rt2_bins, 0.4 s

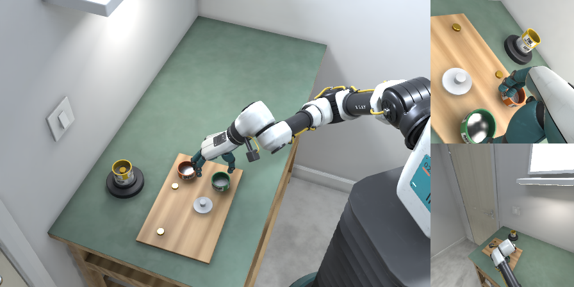R 408 -373 77, 1 -1 -100, 97 -26 1, 72, tips 15 3 124, 23 91 126, 6 90 125, -10 40 66, -22 39 60. Base. Camera 661 352 1103, -21 -61 -76, -95 32 1

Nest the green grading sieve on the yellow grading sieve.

0 119 133 116 128 128 128 64 128 128 128 128 128 128 128 128 128 128 128 128 128 128 128 128 128 128
